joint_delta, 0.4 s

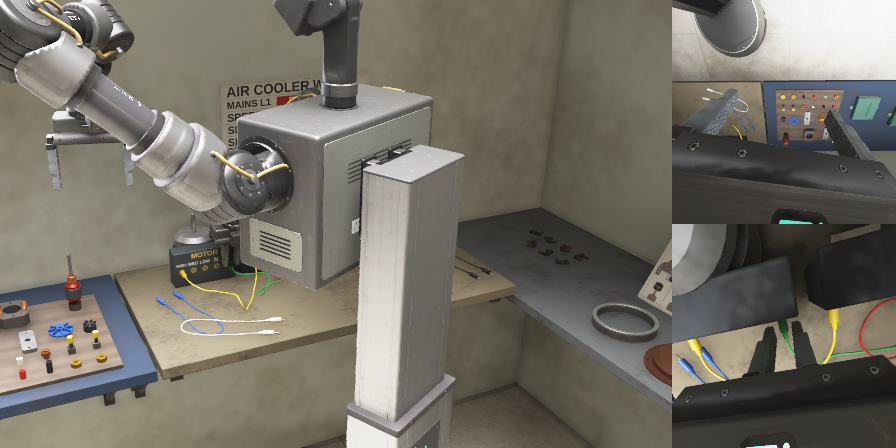R joints 81 24 -120 77 -53 -12 -9, 597 -263 66, 19 -9 -98, -45 -90 -1, 21. L joints 154 45 -121 134 -73 42 133, 359 302 505, 0 0 -100, 64 77 0, 110. Torso joints 864. Base. Camera -736 1063 969, 55 -74 -39, -80 -60 2

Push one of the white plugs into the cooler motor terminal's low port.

R507511534608422452672503 L499500500499500500499500 B500500500
